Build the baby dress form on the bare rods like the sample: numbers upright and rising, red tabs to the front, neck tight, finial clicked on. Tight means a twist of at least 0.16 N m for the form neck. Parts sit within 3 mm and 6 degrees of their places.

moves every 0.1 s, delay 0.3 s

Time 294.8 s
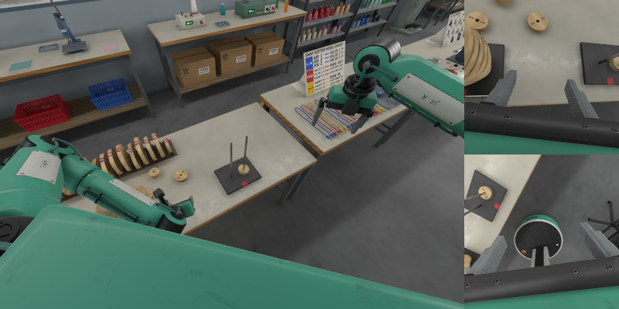C553 R582604354500600500595500470110e641565282 L450671315487576564593487534073e378594313

L467510455501494502500e480509463
L465512455500494502500e481505463
L464512457500494502500e482500467
L463513458501494502500e482498467
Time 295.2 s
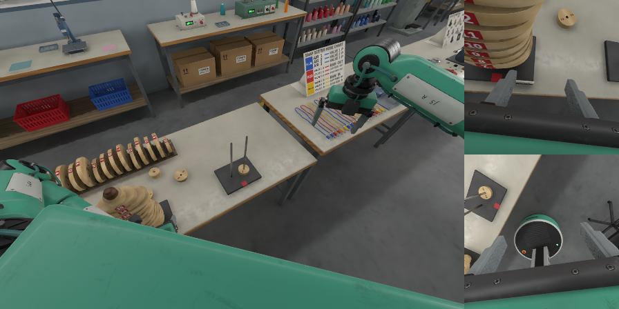C553 R582604354500600500595500470110e641565282 L436675297481576563590488542073e367600297

L461513461501493502500
L458514463501493502500
L457514467501493502500
L455515470500493502500
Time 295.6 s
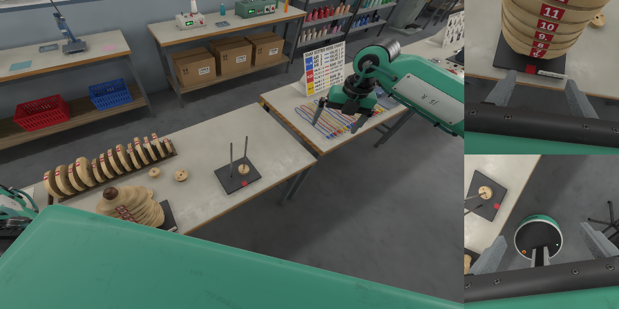C553 R582604354500600500595500470110e641565282 L421680279473575561586490550073e359601282

L452515474500492503500
L450516477501492503500
L449517483501492503500
L448517489500492504500
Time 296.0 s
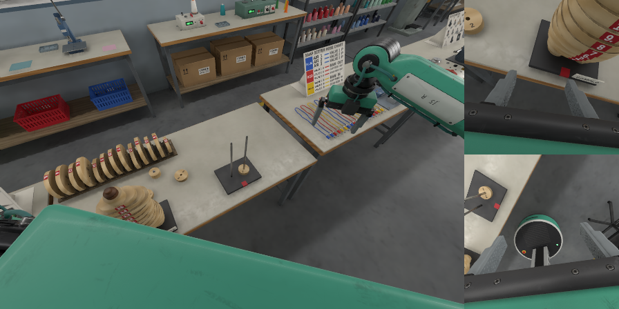C553 R582604354500600500595500470110e641565283 L403687265465573559581492558073e355598274

L447517496500492504500e496489500
L447517501501493504500e497491502
L447517507501493504500
L448517511500493504500
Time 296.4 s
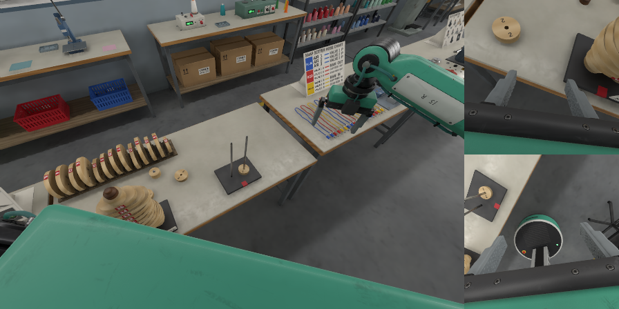C553 R582604354500600500595500470110e641565283 L381694258455570555574495567073e352593270

L453515515500493504500
L460512516500494503500
L469509513500496502500
L478506510500497502500
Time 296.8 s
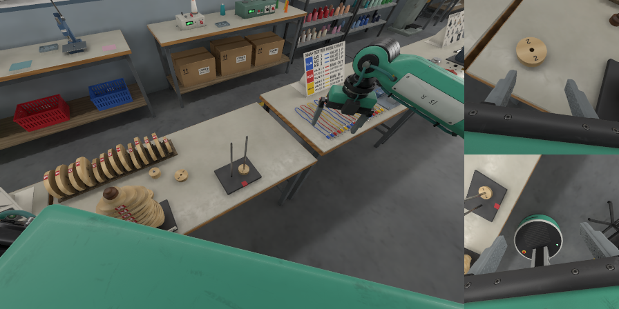C553 R582604354500600500595500470110e641565283 L359702260446567551567498574073e351590271

L489503506
L496500502
hold
L501499499
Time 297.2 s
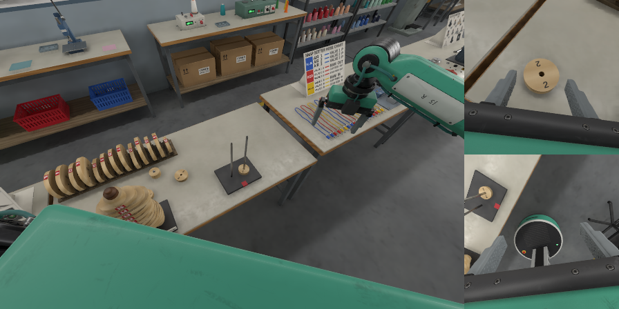C553 R582604354500600500595500470110e641565283 L344707266440565547562500579073e350588271

hold
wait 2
L502499500
hold
hold
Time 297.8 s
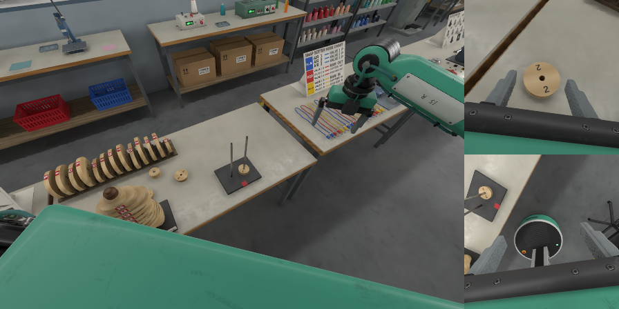C553 R582604354500600500595500470110e641565283 L343707267440565547561500579073e350588271

hold
L500506501501500500524
L498513503
L495518506
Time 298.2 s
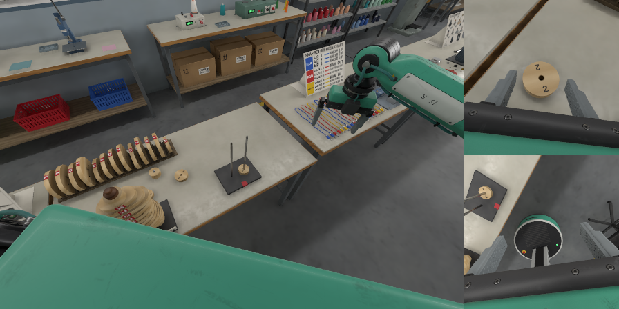C553 R582604354500600500595500470110e641565283 L344707267440565547561500579073e350588271

L493519507e508516505
L493519507
L492518507
L492514504
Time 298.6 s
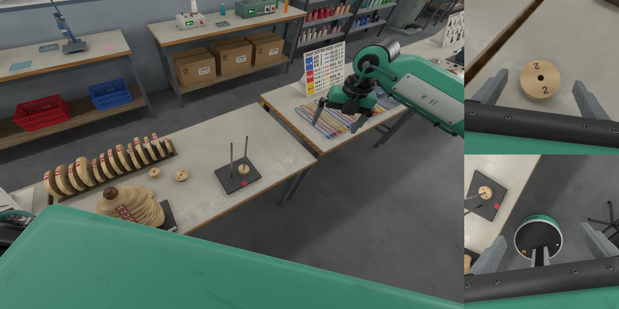C553 R582604354500600500595500470110e641565283 L342713269440564547561499579097e352592271

L495511503
L497505502
hold
hold
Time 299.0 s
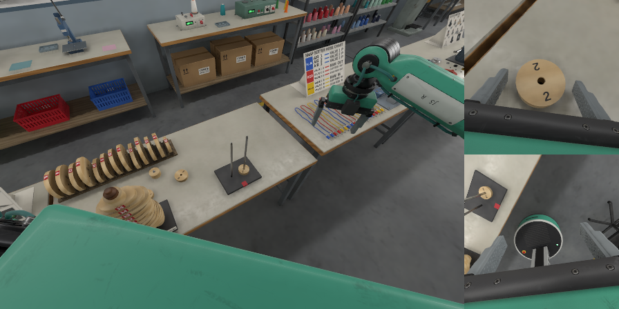C553 R582604354500600500595500470110e641565282 L339721272440564547561500579097e355597273

L501499499
L501499499500500500460
L501499499500500500460
L500499499500500501460
L500499499500500501490
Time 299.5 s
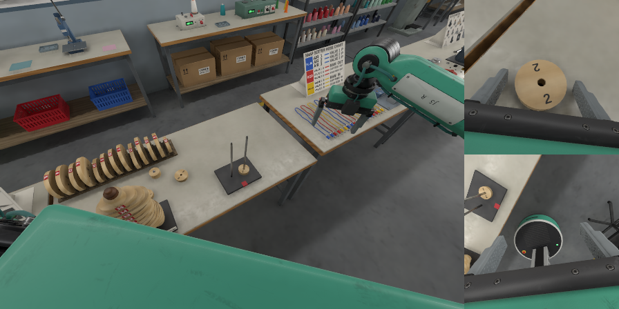C553 R582604354500600500595500470110e641565283 L338722273440564547561500579097e355599273

L501498499500500500490
L501490499500500500490
L501481499
L505475499499500500500
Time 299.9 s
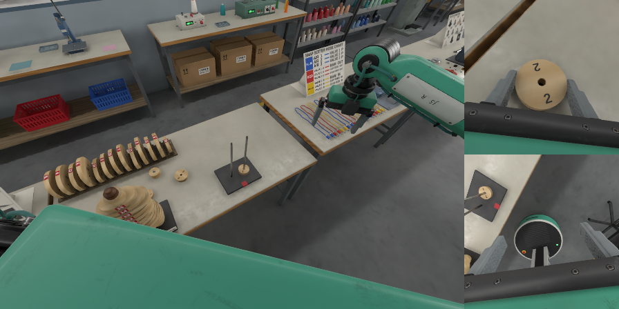C553 R582604354500600500595500470110e641565283 L338722273439564547561500579073e355599273

L512472498498500499500
L524473497495500498500
L536475496492501498500
L546478496490501497500
